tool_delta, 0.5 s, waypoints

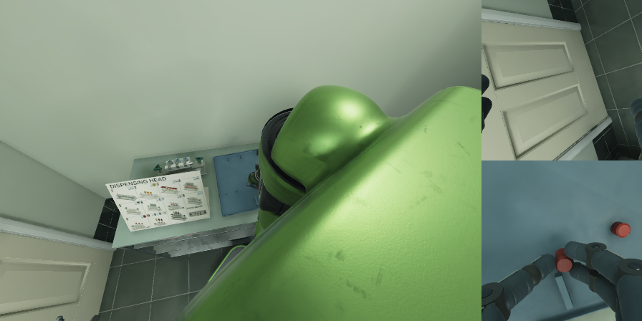R 91 852 413, 7 99 11, 100 -7 0, 9, tips 0 -14 145, 12 11 146, -12 14 147. L -571 809 -162, -65 71 28, 65 71 -27, 126, tips 0 75 145, 12 -74 147, -12 -74 147. Base. Head -52 55. Camera 919, 0 82 57, 100 0 0

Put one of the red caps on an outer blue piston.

R622372402505527486491t500503499i500499499m500496499 L500500500 B500500500 E500500
